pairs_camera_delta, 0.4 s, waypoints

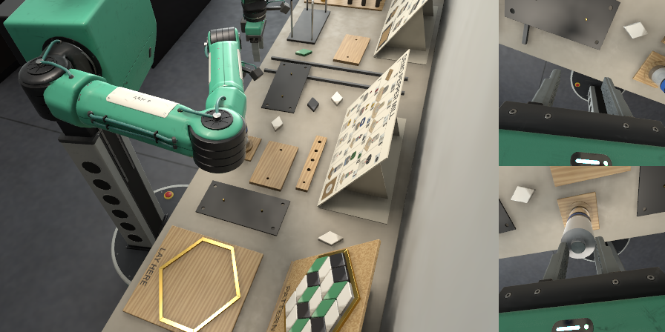R -43 -177 1178, 10 64 76, -37 74 -57, 39. L 30 -373 1315, 10 64 77, -17 77 -62, 61. Base. Camera 975, -10 -64 -77

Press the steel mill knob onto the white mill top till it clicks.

R: position x=-21 y=+22 z=-76 rotation rx=+0.1 ry=+0.1 rz=-0.1 grip=+31 | L: position x=+0 y=+0 z=+0 rotation rx=-0.1 ry=+0.0 rz=+0.2 | base forward=+0 left=+0 turn_left=+0.1
